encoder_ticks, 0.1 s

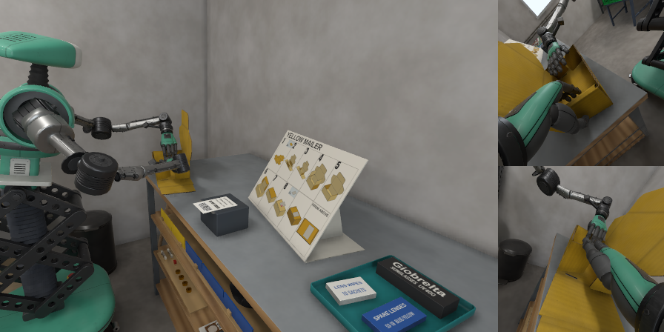R joints 49 58 -50 95 128 -53 -69, 496 -136 792, -2 49 -87, 27 84 47, 28, tips 51 105 74, 27 143 96, 5 153 102, -18 145 98, -40 123 85. L joints 68 26 -47 72 91 -89 -69, 556 75 815, -2 -7 -100, 23 97 -7, 55, tips 15 -32 123, 21 -102 125, 4 -102 125, -12 -99 121, -28 -103 103. Torso joints 175. Base. Camera 114 -1310 1224, 54 79 -29, 83 -56 4
2603,2709,1478,3131,3502,1444,1262,28,51,105,74,27,143,96,5,153,102,-18,145,98,-40,123,85,2824,2343,1511,2871,3086,1039,1262,55,15,-32,123,21,-102,125,4,-102,125,-12,-99,121,-28,-103,103,175,0,0,2048

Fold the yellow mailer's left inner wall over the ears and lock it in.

2604,2704,1474,3124,3500,1441,1264,29,51,104,76,27,143,97,5,153,101,-18,145,98,-40,121,86,2803,2341,1545,2839,3132,1041,1218,58,15,-31,123,21,-102,126,4,-103,125,-12,-99,121,-28,-103,103,175,0,0,2048
